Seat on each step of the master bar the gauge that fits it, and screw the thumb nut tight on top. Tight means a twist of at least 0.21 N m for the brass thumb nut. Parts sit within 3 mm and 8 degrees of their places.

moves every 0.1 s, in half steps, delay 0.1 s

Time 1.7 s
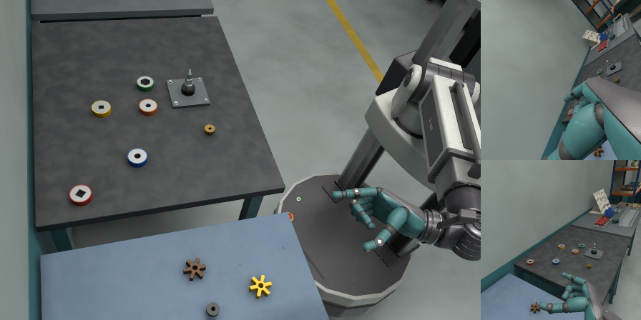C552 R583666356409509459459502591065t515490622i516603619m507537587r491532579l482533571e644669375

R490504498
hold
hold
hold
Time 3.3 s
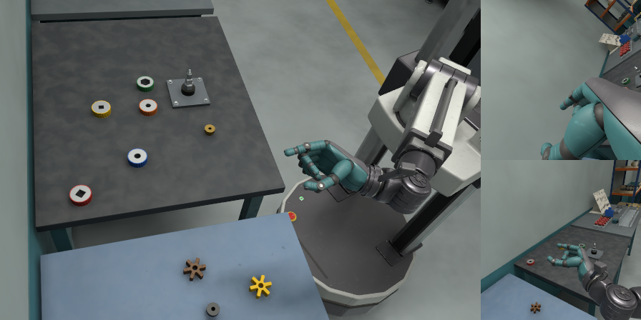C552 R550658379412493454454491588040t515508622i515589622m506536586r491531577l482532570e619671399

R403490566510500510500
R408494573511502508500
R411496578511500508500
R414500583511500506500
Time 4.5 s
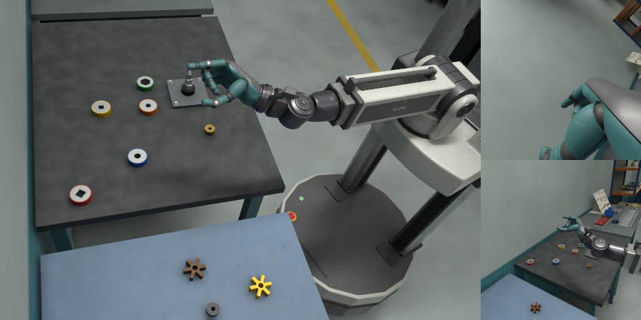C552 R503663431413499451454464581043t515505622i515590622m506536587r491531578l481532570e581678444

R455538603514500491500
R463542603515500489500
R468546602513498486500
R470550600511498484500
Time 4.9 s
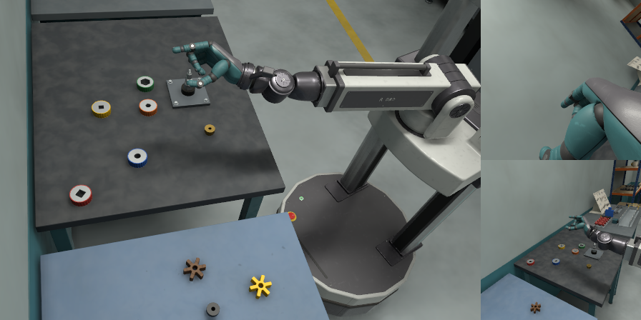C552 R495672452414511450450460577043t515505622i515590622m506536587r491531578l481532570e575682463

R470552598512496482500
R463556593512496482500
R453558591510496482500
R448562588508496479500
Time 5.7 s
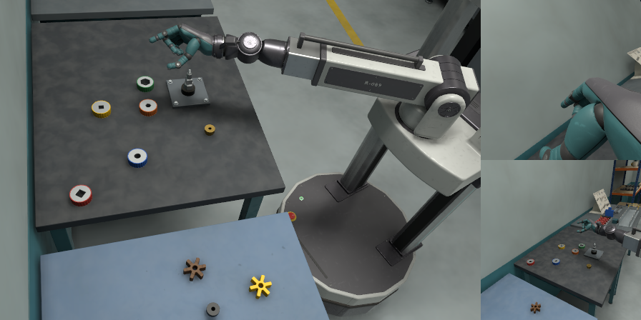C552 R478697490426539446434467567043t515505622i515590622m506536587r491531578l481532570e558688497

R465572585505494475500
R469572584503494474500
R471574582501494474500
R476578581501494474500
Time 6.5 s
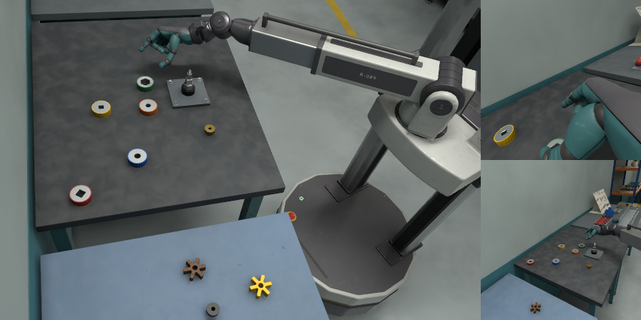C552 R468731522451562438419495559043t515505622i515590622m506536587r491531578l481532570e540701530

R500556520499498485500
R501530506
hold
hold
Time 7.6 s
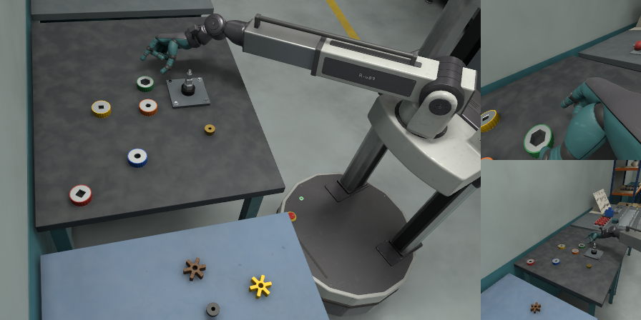C552 R468738525456564438419500558043t515505622i515590622m506536587r491531578l481532570e538705533

R489524475
R481546453t500502499i500498500
R476554448t500505500i500495501
R478546457t500508500i500492501
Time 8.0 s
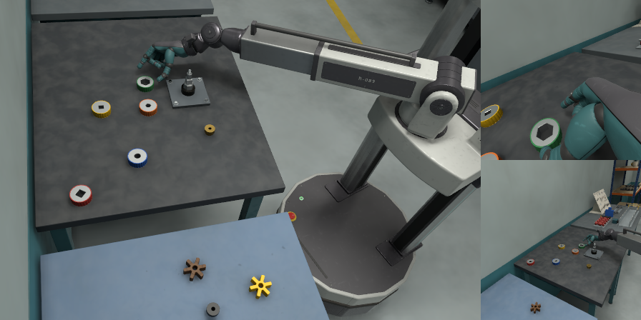C552 R465746518456564438419500558039t515508622i515588622m506536587r491531578l481532570e535711528

R487528475t500510500i500490500
Ri500494500
Rt500493500i500496500
Rt500497500i500495500m500500499
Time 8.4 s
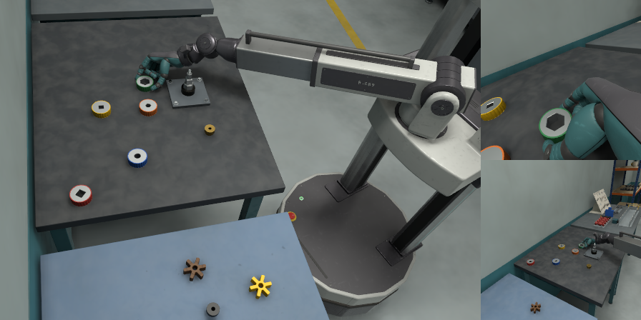C552 R464749515456564438419500558030t515513622i515580623m506536587r491531578l481532570e533714525

R498500498t500507499i500486499m500499496r500499496l501500498
Rt501519498i502480498m500498496l502499496
Rt501519497i502480497m500498496r500499496
Rt502523496i503477496m500498496r500499496l502500496
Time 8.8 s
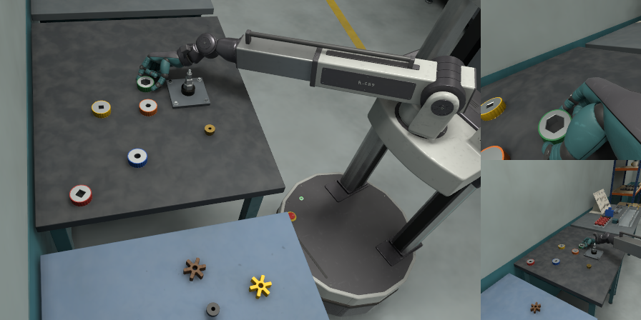C552 R464749515456564438419500558028t515512622i516576623m506535583r492530575l483531567e533714525

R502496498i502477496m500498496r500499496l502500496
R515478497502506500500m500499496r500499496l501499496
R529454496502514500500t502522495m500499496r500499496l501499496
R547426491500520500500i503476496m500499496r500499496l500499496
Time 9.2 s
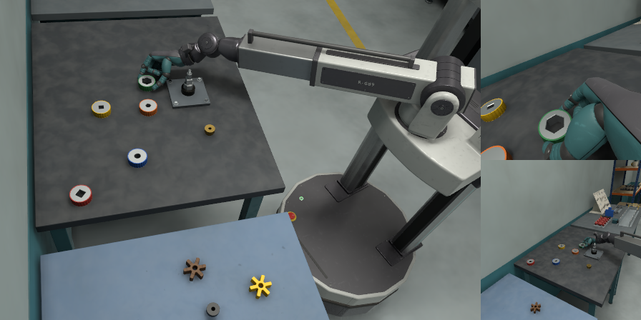C552 R467745515453565440421500562026t515513622i515576623m507533578r492529571l483530561e537711523

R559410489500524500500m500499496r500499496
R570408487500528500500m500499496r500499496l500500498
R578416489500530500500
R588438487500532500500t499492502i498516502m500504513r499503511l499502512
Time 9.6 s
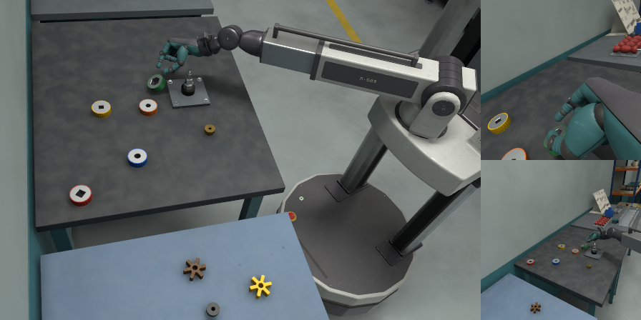C552 R481727514442565450435500576000t517533618i518553619m507532573r492528567l483530558e553695513

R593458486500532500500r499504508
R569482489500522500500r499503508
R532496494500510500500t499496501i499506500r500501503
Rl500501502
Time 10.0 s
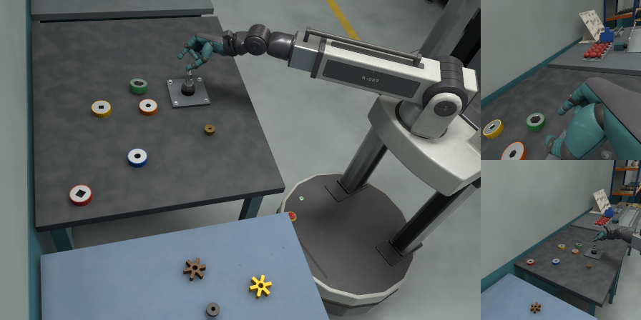C552 R495721512435564460448500585020t515520622i515574623m507536587r491531578l482532570e568691505

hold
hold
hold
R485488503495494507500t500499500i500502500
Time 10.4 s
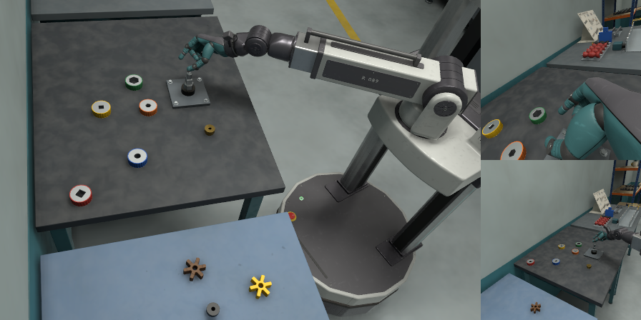C552 R494721512435564460448500585021t515520622i515575623m507536587r491531578l482532570e568691505

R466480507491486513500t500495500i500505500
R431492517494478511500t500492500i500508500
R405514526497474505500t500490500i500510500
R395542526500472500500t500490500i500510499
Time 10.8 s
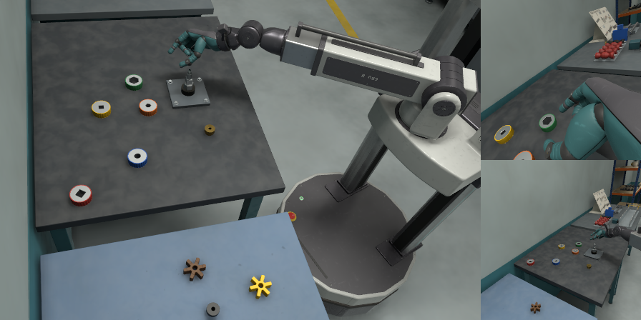C552 R482720515437558449437500577032t515512622i515583623m507536587r491531578l482532570e557692514

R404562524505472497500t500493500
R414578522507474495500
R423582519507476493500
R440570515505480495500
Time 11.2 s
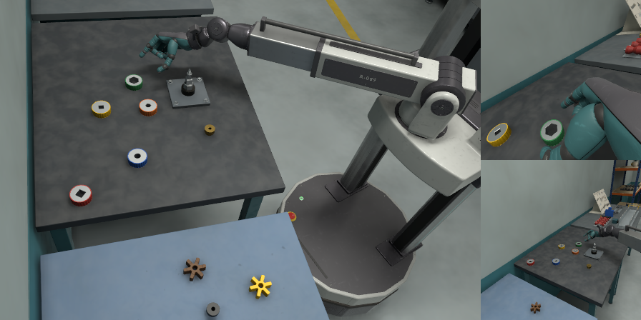C552 R464735519450562440423500564042t515506622i515589622m507536587r491531578l482532570e536703526

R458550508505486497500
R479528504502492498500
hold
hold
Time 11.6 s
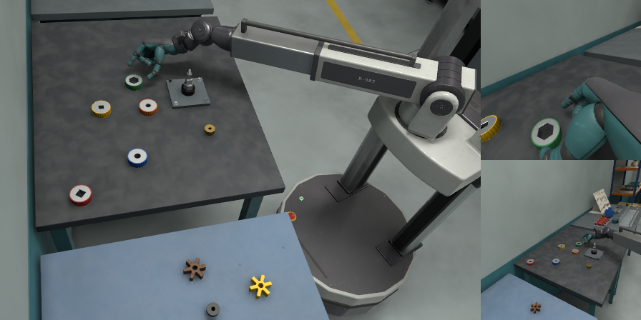C552 R459742521455564437419500558042t515505622i515590622m507536587r491531578l482532570e528709530

hold
R491516484502500498500
R483532474t500501500i500498500
R480538469t500505500i500495501
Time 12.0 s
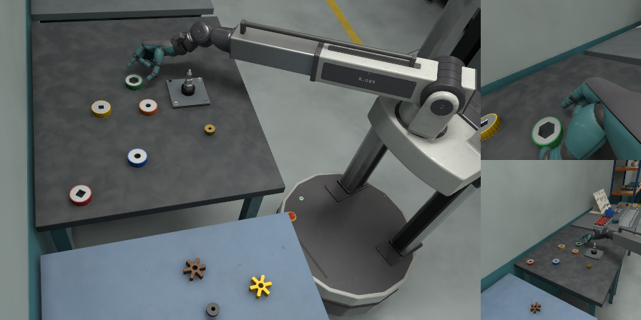C552 R457745518455565438419500558042t515506622i515589622m507536587r491531578l482532570e527711528

R484532476t500508500i500492501
R491518484t500510500i500490500
Ri500495500
Rt500498500i500497500
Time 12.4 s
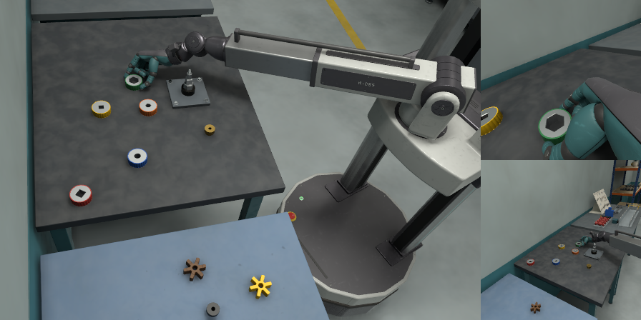C552 R455749515455565438419500558029t515514622i515580623m507536587r491531578l482532570e525715525

Rt500497500i500495500r500500499
Rt501506499i501486499m500499497r500499496l501500497
Rt501517498i502479498m500498496l502499496
Rt501519497i502480497m500498496r500499496
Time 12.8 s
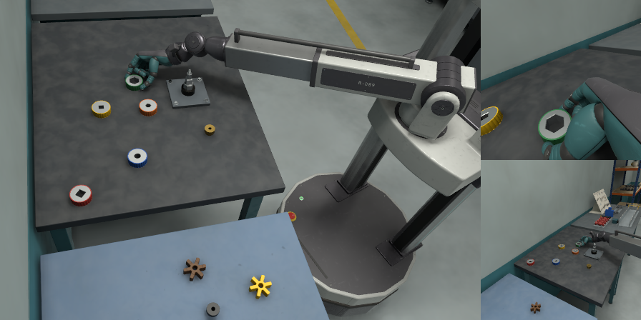C552 R455749515455565438419500558028t515512622i515576623m507535584r491531576l482532568e525715525

Rt501523495i502477496m500498496r500499496l502500496
R500496498t501523495i502477496m500498496r500499496l502500496
R513480498500506500500m500499496r500499496l501499496
R527460495500512500500i503476496m500499496r500499496l500499496
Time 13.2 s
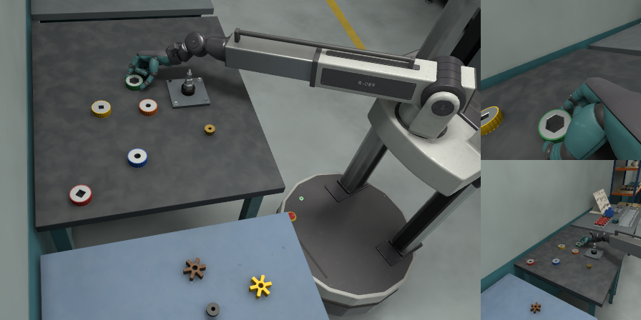C552 R456748515455565439420500559026t514513622i514576623m507533579r492530572l484531563e526713525

R546438493500516500500m500499496r500499496l500499496
R558424493500520500500m500499496r500499496
R571422492500524500500m500499496r500499496l501500498
R578426489500526500500m500500496r500500496
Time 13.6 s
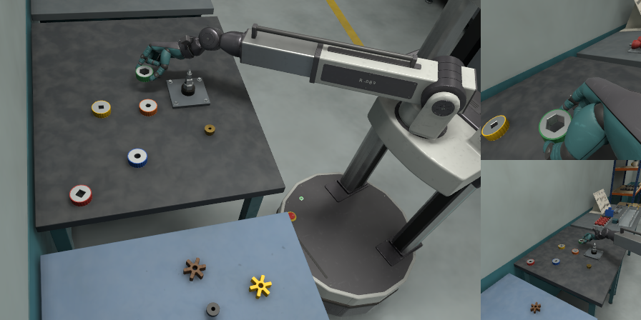C552 R467734514446565446429500570025t514514622i515577623m507532574r492528568l483530558e540701518

R586438489500526500500
R592450488500526498500m500501498r500500497l500501499
R596464489500524498500
R592478488500522500500t503521496m500501498r500500497
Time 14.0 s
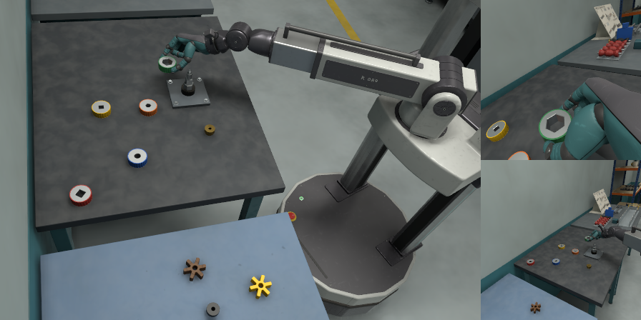C552 R486723513438565457443500582025t514514622i515577623m507532571r492528565l483531556e559692508

R575490491500518500500
R553496492500514500500
R527500495
hold
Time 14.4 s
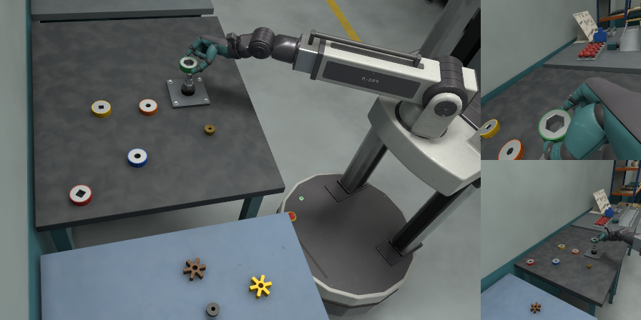C552 R498722512433564463452500588026t515513622i515576623m507533570r492528564l483531556e572691502

Rt502520496i503477496
hold
hold
Rt502521496i502476496
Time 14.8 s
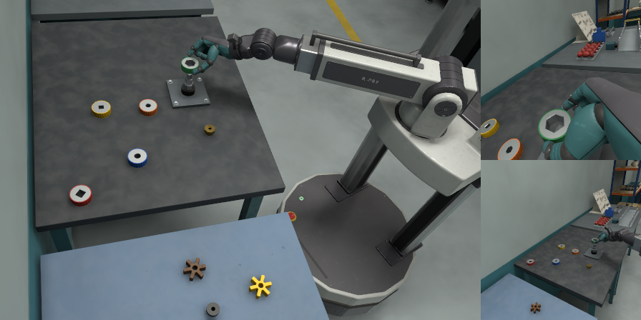C552 R498722512433565463452500587026t515513622i515576623m507533570r492528564l483531556e571691502

R498508500
R498526500500500502500
R500540500
R500546498500500502500
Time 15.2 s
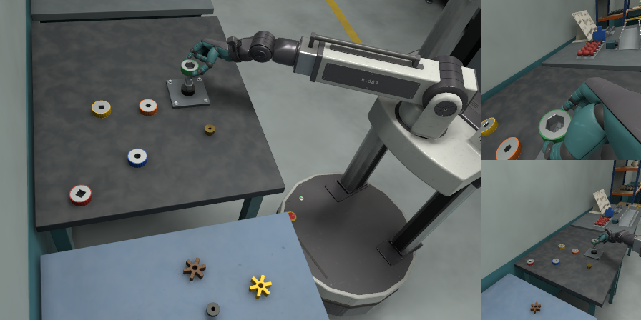C552 R498726512433564463451500587026t515513622i514576623m507533570r492528564l483531556e572695502

R500546498t502519496i504478497
R500546498
R498542500t501518497i503479497
R498536500
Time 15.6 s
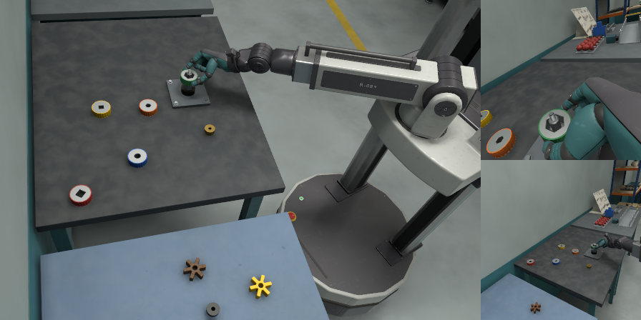C552 R498736512432563463451499587026t515513622i516576623m507533570r492528564l483531556e572703502

R500530500t502517497i502480497
R500528500t501517497i502481497
R498522500
Rt502519496i502480497
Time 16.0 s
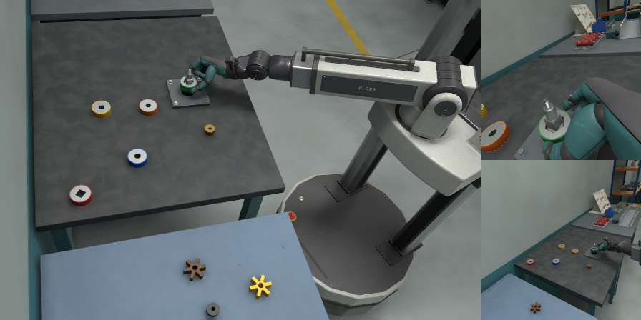C552 R498742512432563463451500587026t515513622i515576623m507533570r492528564l483531556e571707503

Rt501522495i502477496
R498502498
Ri503476496
Rt500511498i501488499r500500499
Rt500499500i500499500r500500499
Ri499500500r499500500
Rt500499500r499500500
Rt500499500i501500500r500500499
Rt500499500i501501500r500500499
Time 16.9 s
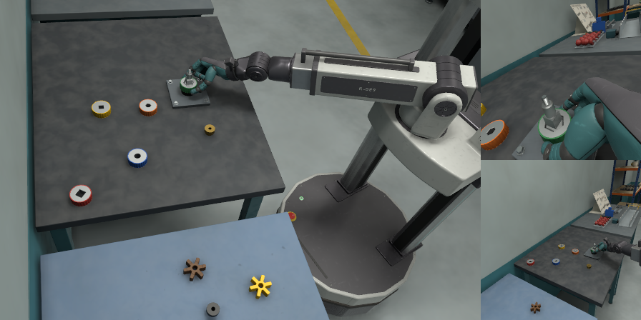C552 R498742512432564463451500587030t516511623i516579623m507533570r492528565l483531556e571708503

Rt500495500i501505500m500500501r501500500l500500501
Rt500493499i500510499m500501508r500501505l500500502
R498492500t499493499i499510499m500502509l499500507
R498468500500498502500t499497500m499502509r499503507l500501510
R498440500497496505500t500501500m499502508r499502508l500501507
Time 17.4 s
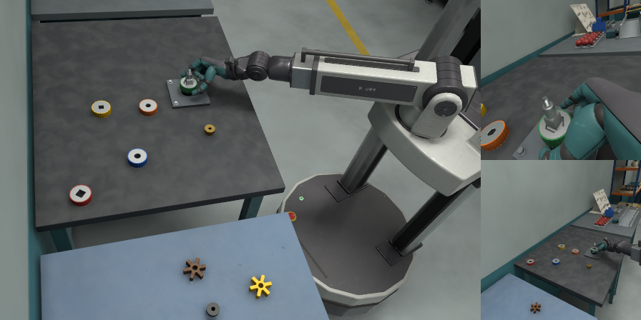C552 R498739512432563462451499587043t515503622i515589622m507534579r492530570l482531563e571706503

R498416498496492507500t500502500m500502507r500501503
R494406487496490507500m500501505r500501503l500501502
R484422458496488507500r500500502l500501502
R471452429497486505500l500501502
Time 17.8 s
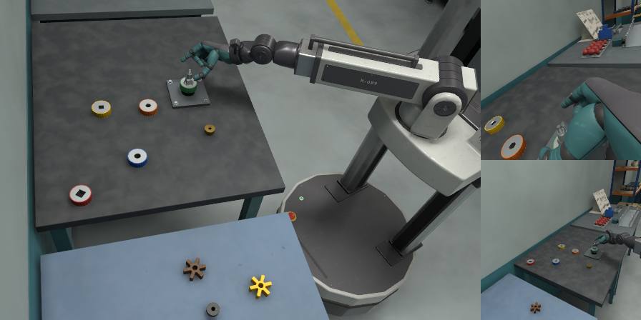C552 R497722508432559456446499584043t515505622i515590622m506536586r492531576l482532567e572693503

R463488409497488504500r500500502l500500504
R461512400498488502500
R461522396500490500500
R461524398500490500500
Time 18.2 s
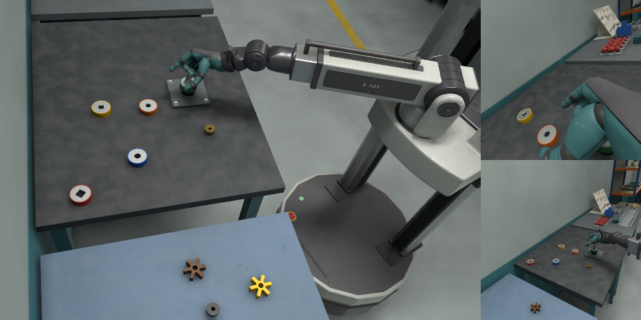C552 R490722489435558450439499579043t515505622i515590622m506536586r492531578l482532570e565694491

R461524398500490500500
R461524398500490500500
R459524398500490500500
R454524401500490500500
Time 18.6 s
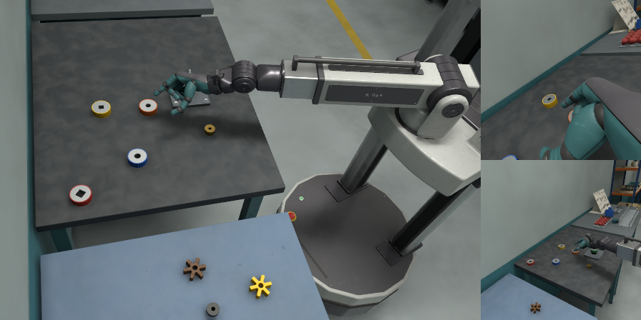C552 R482727467439558446434499575043t515505622i515590622m506536586r492531579l482532570e557698476

R449524406500488500500
R443524409500488498500
R436524414503490496500
R431522417503490496500
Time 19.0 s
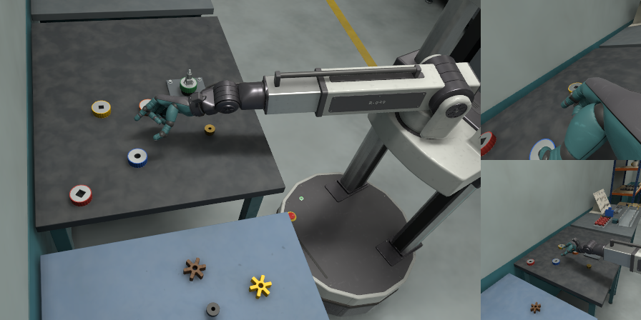C552 R471732448444559442428499570043t515505622i515590622m506536586r492531579l482532570e544702463

R429522418502490498500
R429522418502490498500
R429524418503490496500
R428524420503490496500
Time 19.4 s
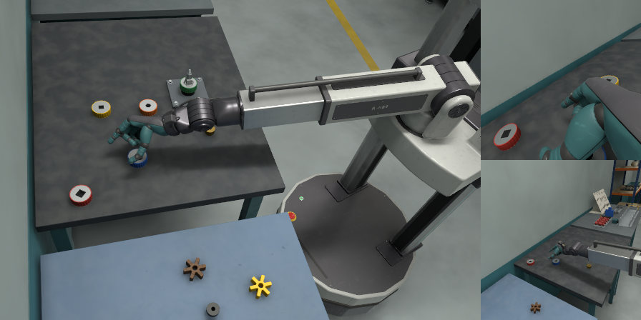C552 R456737430449561440423500564043t515505622i515590622m506536586r492531579l482532570e528705450

R430522421503490496500
R435520428502492498500
R449516441502494498500
R463512460502496498500
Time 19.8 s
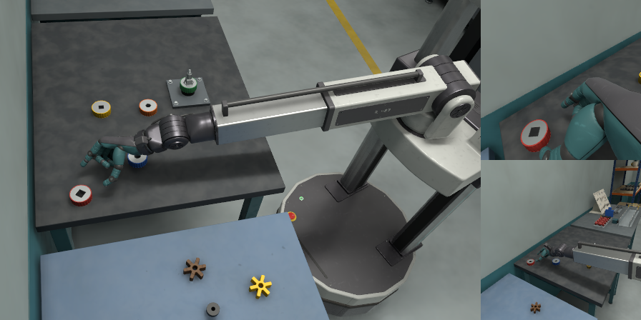C552 R443741415454563438420500560043t515505622i515590622m506536586r492531579l482532570e514708439

R481504482
hold
hold
hold
R500500500
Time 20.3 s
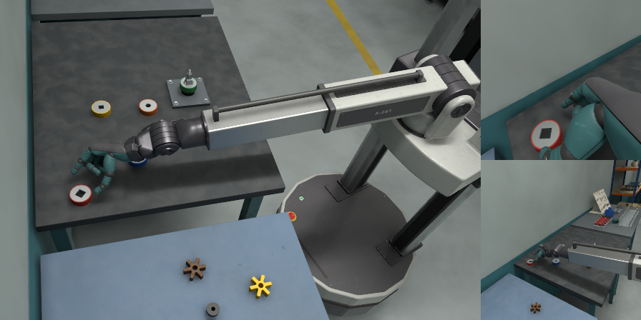C552 R441742412455564438419500559043t515505622i515590622m506536586r492531579l482532570e511709437

hold
hold
R500500502
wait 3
R494516487
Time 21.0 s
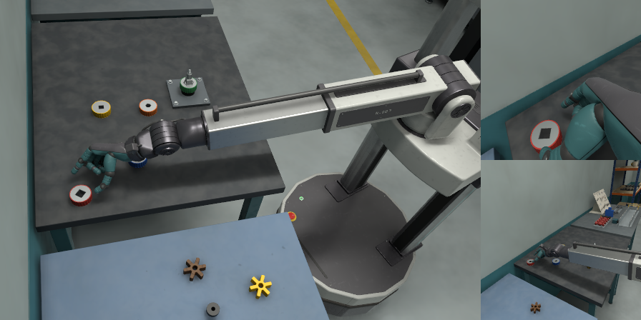C552 R441742413455564438419500559043t515505622i515590622m506536586r492531579l482532570e511709437

R491532474498500500500i500498500
R487538471t500504500i500495501
R486532477t500508500i500492501
R491518486t500510500i500490501
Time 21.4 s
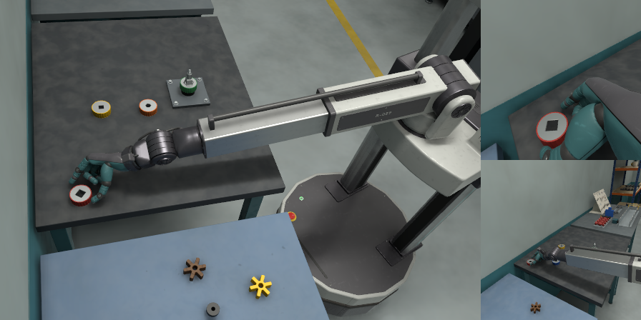C552 R439749408455564437419500559037t515509622i515585623m506536586r492531579l482532570e509715432

Rt500508500i500494500
R500500500t500502500i500498500
Rt500496500i500502500
Rt501504499i501493500m500499498r500499497l500500498
Rt501517497i502480498m500498496r500499496l501499496
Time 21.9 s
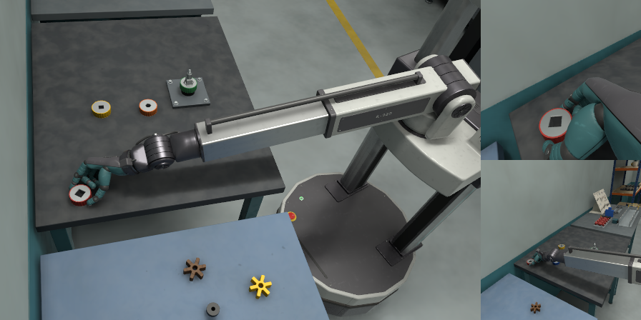C552 R439749407455564438419500559031t515512622i515581623m506536586r492531578l482532570e508715432

Rt501520496i502478497m500498496r500499496
Rt501522496i502476496m500498496r500499496l502499496
R502498502t501523495m500498496r500499496l501499496
R507484514500506500500t501524495m500499496r500499496l501499496
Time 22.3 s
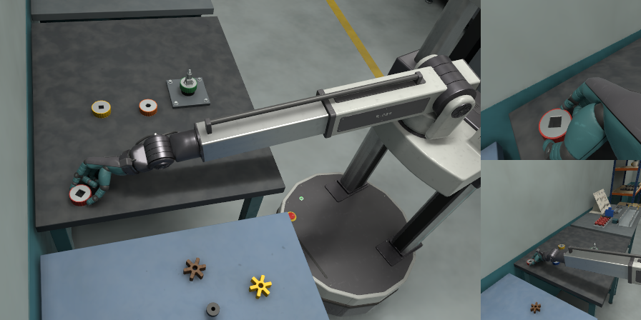C552 R439749407455564437419500559025t516514622i515576623m506533581r492530574l483531565e508715432

R518468530500512500500m500499496r500499496l501499496
R534460554500518502500m500499496r500499496l501500497
R548464575500520502500t503524494m501499496r500499496l500500497
R554470588500522500500m501499496r500499496
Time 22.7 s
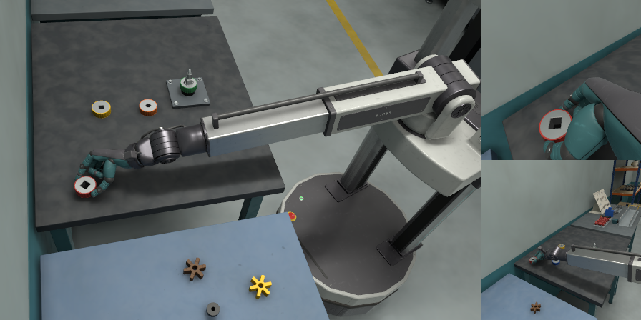C552 R443743415449563442425500566025t514514622i515577623m506532576r492529569l484530560e517710437

R555474591500522500500m500500497r500499496l500501498
R555474591500522500500
R555476591500522500500m500501498r500500497
R555476591500524500500
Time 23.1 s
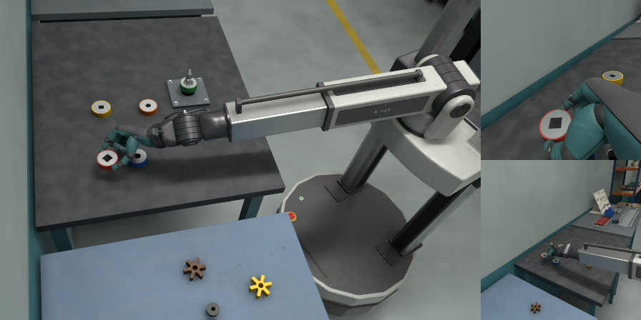C552 R455738435440563450436500577025t514514622i515577623m507532573r492528566l483531557e529705447

R555478591500524500500t504524495m500501498
R553478592500522498500
R553476590500522498500
R553476590500522500500
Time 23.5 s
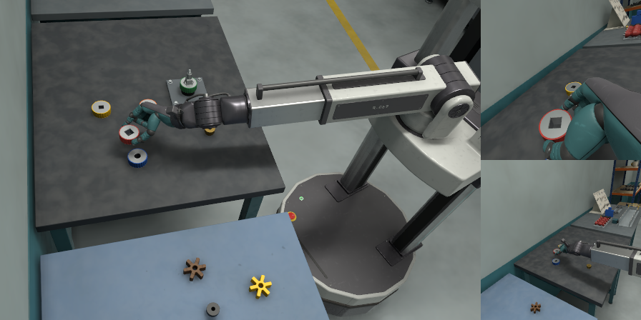C552 R466733454434563460449501586025t515514622i515577623m507533570r492528565l483531557e541700457

R555476591500522500500
R553476590500524500500
R553476590500524500500
R553478590500522500500
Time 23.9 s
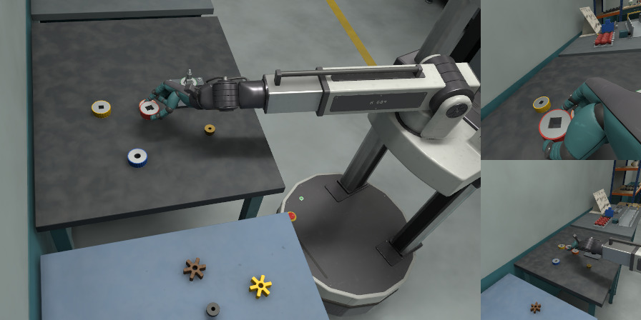C552 R477728473428563471464501593025t515514622i515577623m507533570r492528565l483531557e551696467

R553478590500522498500
R553478590502524498500
R554480588502524500500
R554484588500522500500
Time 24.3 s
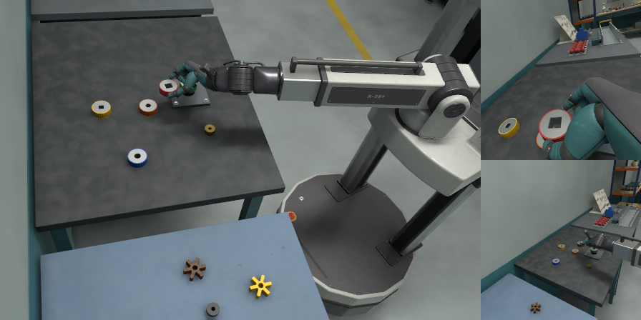C552 R488724493424563483479500598025t515514622i515577623m507533570r492528565l483531557e560693477

R550490585500522500500
R539494569500518500500
R527498548500512498500
R513500525500508498500
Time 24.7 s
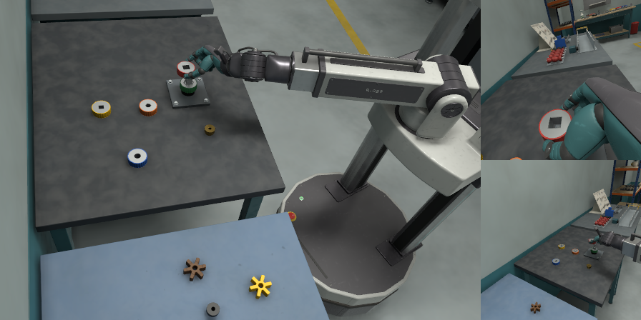C552 R498722509423563493492501600025t515514622i515577623m507533570r492528565l483531557e566691485

R504500509
hold
Rt502524494r500501498
hold
hold
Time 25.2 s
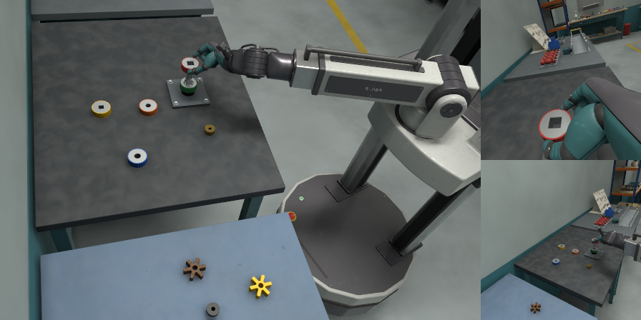C552 R499722511423564495494501600025t515514622i515577623m507533570r493529564l483531557e566691485

R498498498
hold
R498500498
R498500498
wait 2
R500514500502496502500
R500530500503494505500
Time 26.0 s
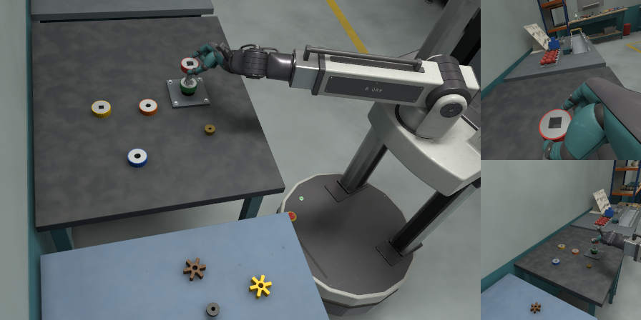C552 R499722511423563495494501600025t515514622i515577623m507533570r493529564l483531557e566692485

R500540498
R500542498
R500538498
R500532500
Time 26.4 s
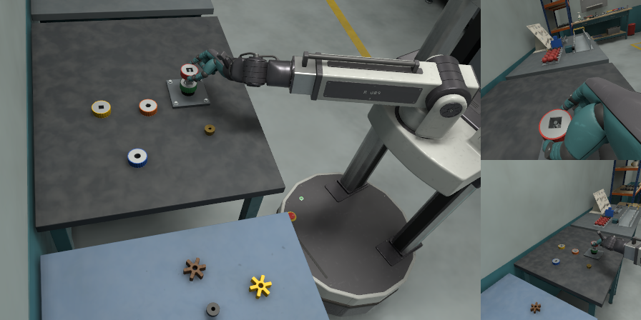C552 R499731511422562494492499600025t515514622i515577623m507533570r493529564l483531557e567700486

R500528500
R498526500500498500500
R498516500
hold
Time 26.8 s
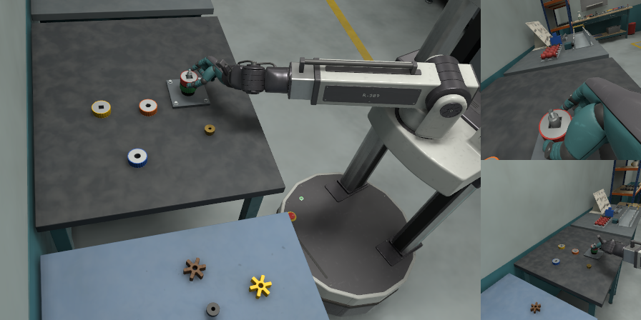C552 R499736511422562493491499600025t515514622i515577623m507533570r493529564l483531557e567704486

hold
Rt500512498i501488499
Rt499500500i499500500r499500500
Rt500499500i500501500r500500501
Rr500500499
Rt500499500i500501500r500500499
Ri500501500
Rt500495500i500505500m500500501r500500501
Rt500492499i500508499m500501508r500500504l500500502
